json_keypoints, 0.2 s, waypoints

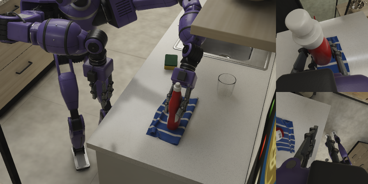R 607 -59 166, 0 0 -100, -68 -73 0, 40. L 724 208 101, 53 -55 -64, -72 -69 0, 46. Camera 1619 -305 1068, -71 28 -65, 37 93 0
{"right": {"points": [607.1, -58.8, 285.6, 627.4, -36.8, 165.5, 586.7, -80.9, 165.6]}, "left": {"points": [660.6, 273.8, 177.9, 700.6, 184.8, 100.7, 748.0, 230.5, 100.7]}}

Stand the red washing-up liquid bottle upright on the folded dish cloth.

{"right": {"points": [606.7, -59.0, 285.6, 627.1, -37.1, 165.6, 586.3, -81.2, 165.7]}, "left": {"points": [660.0, 272.9, 178.0, 685.6, 170.1, 100.6, 761.9, 243.5, 100.7]}}
